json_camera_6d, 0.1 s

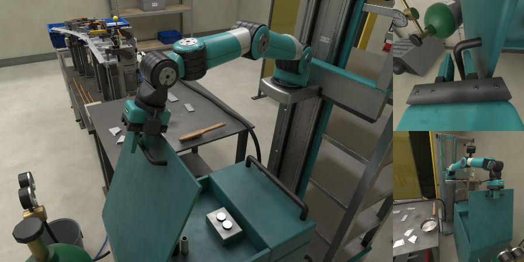R -139 33 664, -32 86 39, 82 5 57, 23. Camera 851, 1 -83 -56
{"arm": {"position": [-0.139, 0.033, 0.664], "rotation": [-0.473, -0.501, 0.725, 0.820, 0.051, 0.570], "gripper": 0.023}}

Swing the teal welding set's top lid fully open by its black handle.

{"arm": {"position": [-0.139, 0.032, 0.664], "rotation": [-0.478, -0.496, 0.725, 0.817, 0.053, 0.575], "gripper": 0.022}}
